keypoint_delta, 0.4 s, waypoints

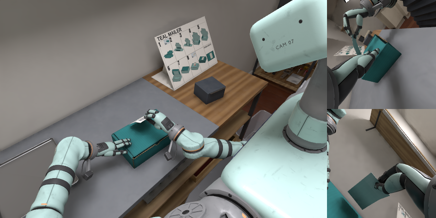R -62 562 551, -65 43 62, -38 -90 22, 0, tips 14 35 104, 17 43 105, 5 41 105. L -198 678 453, 0 98 19, -75 13 -65, 25, tips 47 -87 62, 23 -121 79, 4 -129 86. Base. Camera 1575, 0 68 73, 100 0 0

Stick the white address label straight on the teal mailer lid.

R496506496507499509507498509t503524488i499485493m499490495 L499496502503500498496503493t500500500i499502503m500503503 B501500500
